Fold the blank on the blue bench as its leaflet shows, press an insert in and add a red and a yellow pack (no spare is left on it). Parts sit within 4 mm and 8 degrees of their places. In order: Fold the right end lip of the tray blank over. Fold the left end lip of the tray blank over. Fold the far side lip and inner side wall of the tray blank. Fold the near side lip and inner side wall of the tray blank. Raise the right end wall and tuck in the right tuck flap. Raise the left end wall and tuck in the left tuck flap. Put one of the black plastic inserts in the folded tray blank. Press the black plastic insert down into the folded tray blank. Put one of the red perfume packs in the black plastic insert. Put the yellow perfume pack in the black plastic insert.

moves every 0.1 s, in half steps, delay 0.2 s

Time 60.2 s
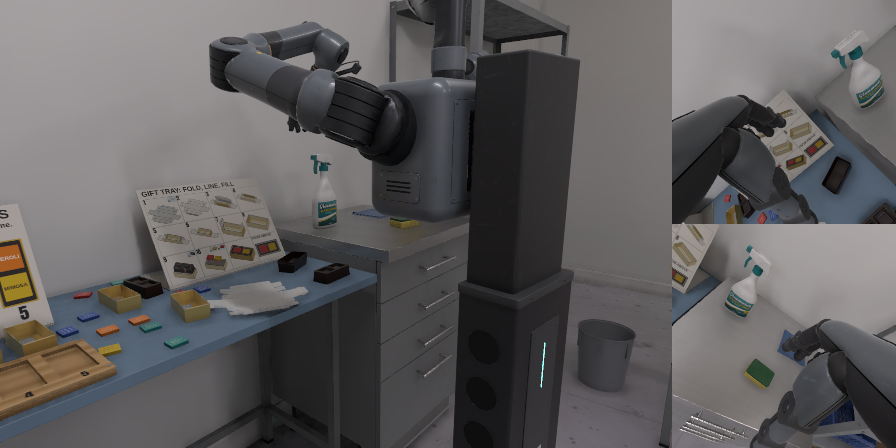C512 R579507615498600501433498574096t517487622i529606623m506607625r482607621e641529560 L482503574501600500568500426096t517513622i529394623m506393625r482393621e449471484

R502500500 B500501544
B500501539
L502498500 B500501534
B500501529
R502500500 B500501524
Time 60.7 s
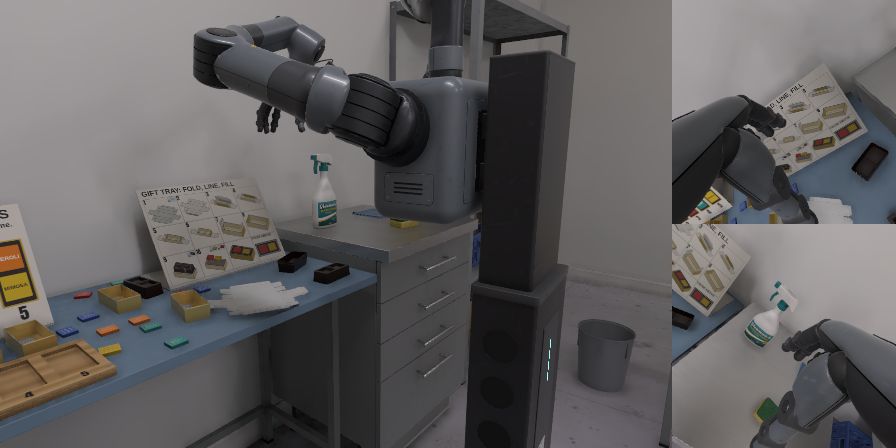C512 R553507616498600500421498562096t517487622i529606623m506607625r482607621e623529573 L465503559500600500579500439096t517513622i529394623m506393625r482393621e448471464

B500501518
R504500501 L502500502 B500501511
B500501505
hold
hold
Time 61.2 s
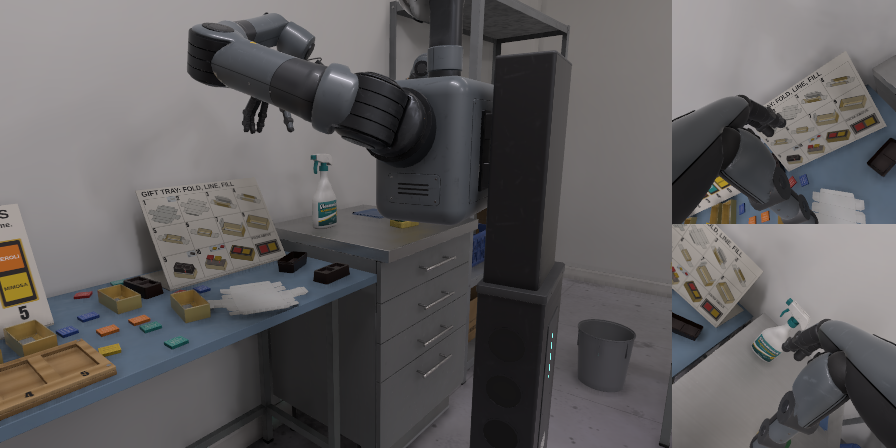C512 R542507615498600500417498556096t517487622i529606623m506607625r482607621e614529578 L458502552501600500583500445096t517513622i529394623m506393625r482393621e448471455

hold
hold
Lt501500500i500499500 B500500500
Lt520488503i501493497m500496500r500499500
Lt550459496i502480489m500486497r499492497
Lt559429478i503472482m500473491r498484493
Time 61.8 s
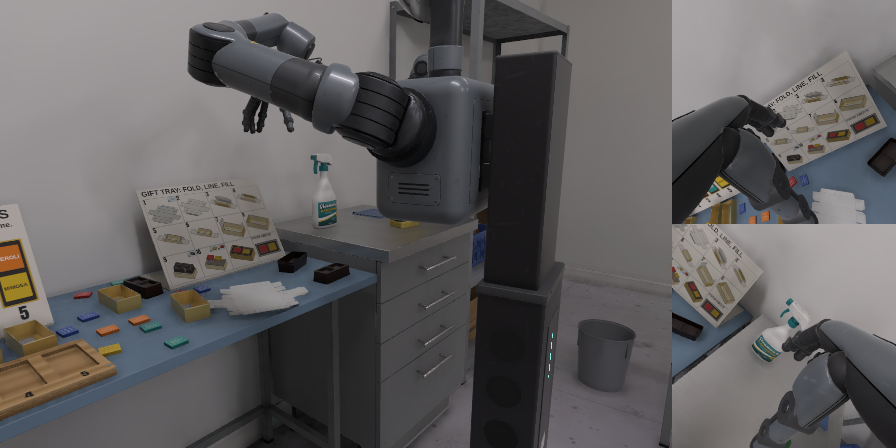C512 R543507615498600500417498556096t517487622i529606623m506607625r482607621e613529578 L459502552500600500583500445096t517513622i529394623m506393625r482393621e448471455

Lt534412458i504468474m500464482r497471483
Lt497423456i502480482
Lt480453472m500484488
Lt484482491m500493493r499495495
Lt491497502i499504504m500507506r500501500
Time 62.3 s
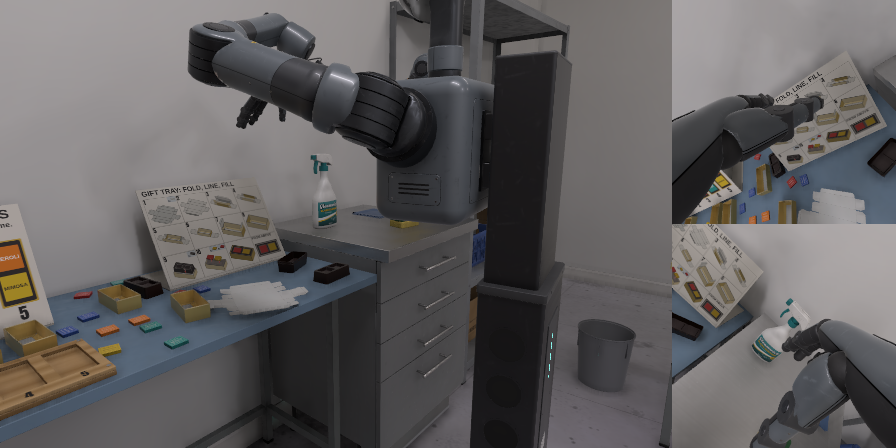C512 R543507615498600500417498556096t517487622i529606623m506607625r482607621e613529578 L459502552500600500583500445045t580419586i533360600m506355609r479365607e448471455

Lt493507511i499511510m500557522r503531516
Lt486514515i497523518m500601498r508581508
Lt477518514i497526517m500594455r508596467
Lt480514508m500551440r505565441
Lt486506501i499509505
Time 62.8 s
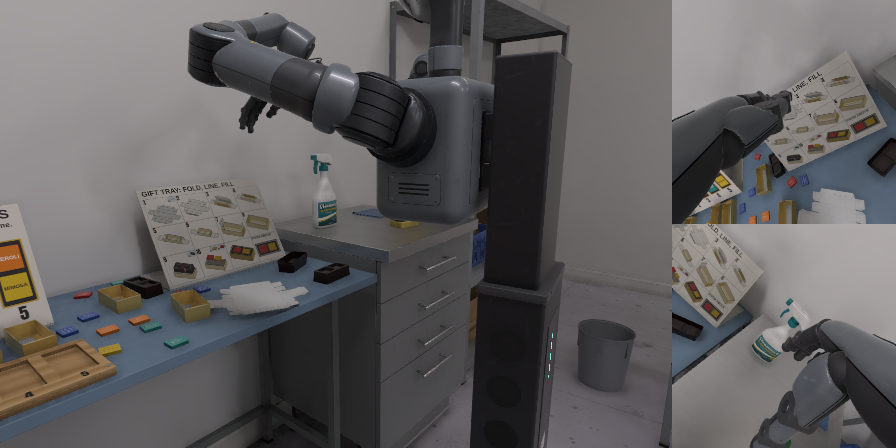C512 R543507615498600500417498556096t517487622i529606623m506607625r482607621e613529578 L459502552500600500583500445002t557407586i532370608m506409625r482398620e448471455

Lt494505502i500504502
Lt497502500m500500496r500499494
hold
Rm500492500r500498500 Lt500501501
Rm500470495r502475501 Lt500501501
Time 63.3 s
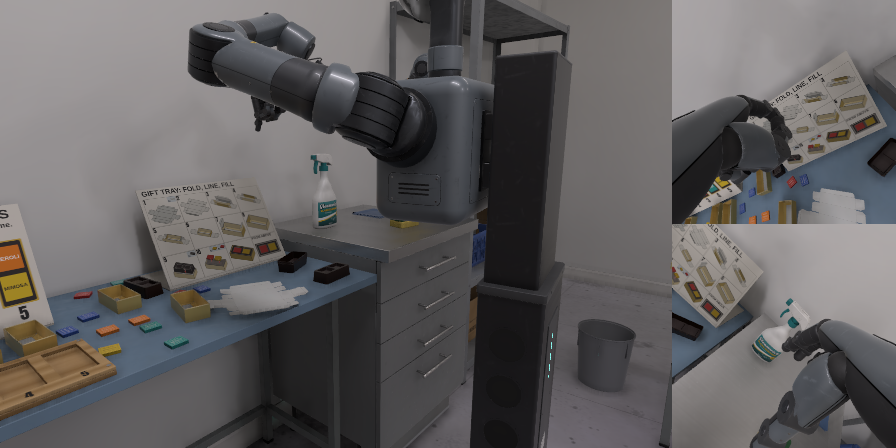C512 R543507615498600500417498556096t517487622i529606623m506607625r482607621e613529578 L459502552500600500583500445000t536422594i530390620m506460565r487463561e448471455

Rm500447475r505446485
Ri500499500m500449455r504441460
Rm500470458r502462447
Rr501486465
hold
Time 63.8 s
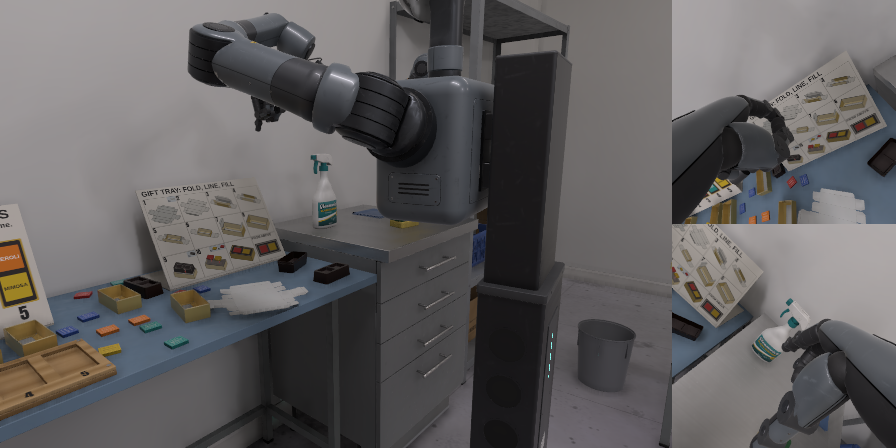C512 R543507615498600500417498556076t517487622i529606624m506554600r487553605e613529578 L459502552500600500583500445000t535423594i530390620m506460564r487463559e448471455

Rm500499497r500500495
hold
L502502500502500498500
Rr500500499 L504510503505498493500
L505520505508494485500
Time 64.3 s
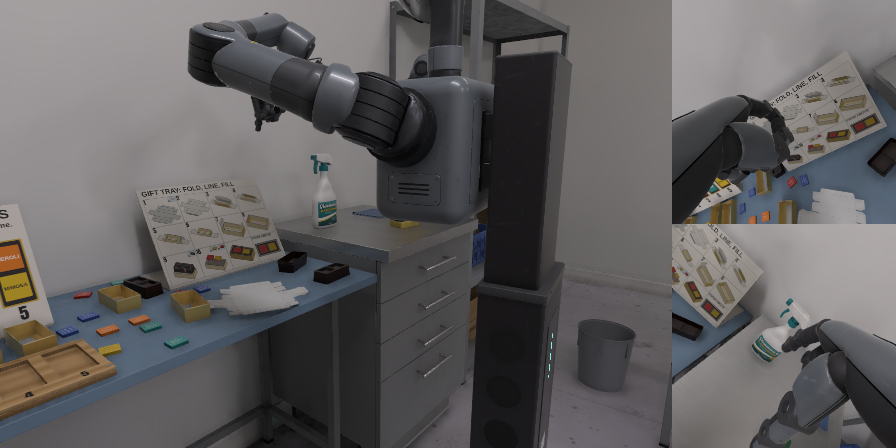C512 R543507615498600500417498556071t517487622i529605624m506544575r487540568e613529578 L459502552500600500583500445000t535423595i530390620m506460564r487463559e448471455

L509528505513490476500e489522490
L515536508519486468500e486528484
L519542509522482459500e483536477
L523544507525476451500e480548471
L525544506526470443500e480556469
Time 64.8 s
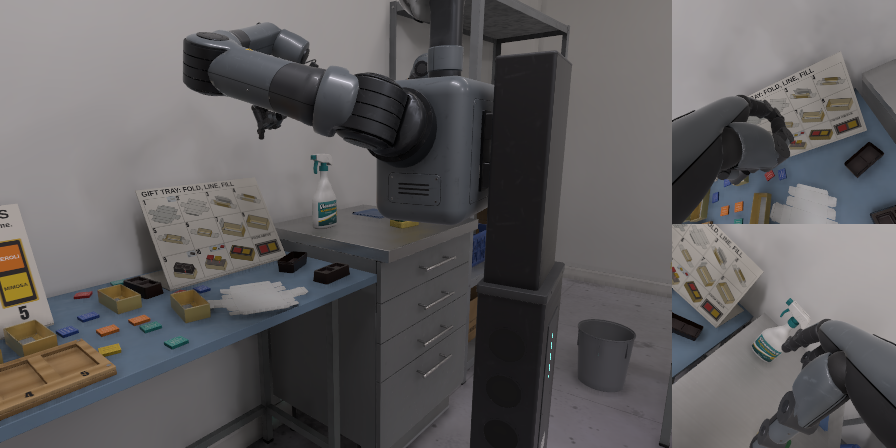C512 R543507615498600500417498556071t517487622i529605624m506544575r487540567e613529578 L462508554517598511586491450000t535423595i530390620m506460564r487463559e446476452

L527544506525466433500e481560461
L528540504525458423500e484566457
L524534501524450414500e487570450
L519528497521446408500e492574442
L509524491516440399500e497572437
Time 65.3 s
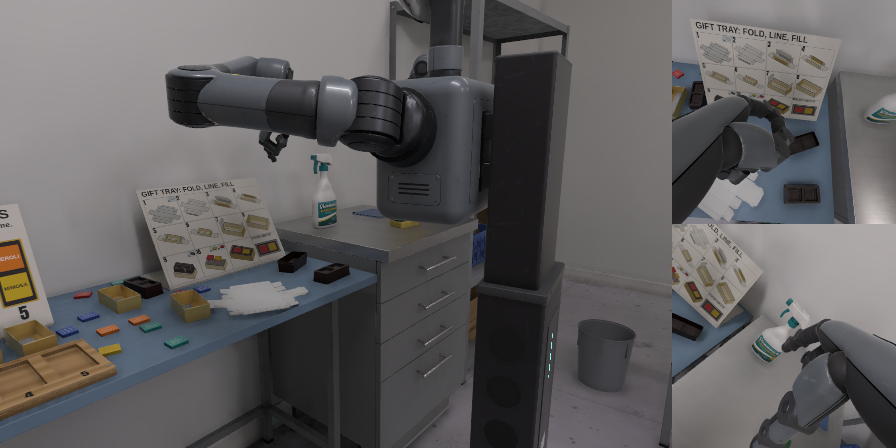C512 R543507615498600500417498556071t517487622i529605624m506544575r487540567e613529578 L470518558558570542582451470000t535423595i530390620m506460564r487463559e441491443

L500520486511436392500e503574432
L487522480505432388500e510574429
L473524476502430383500e517568424
L462528469499428377500
L453536459495428374500
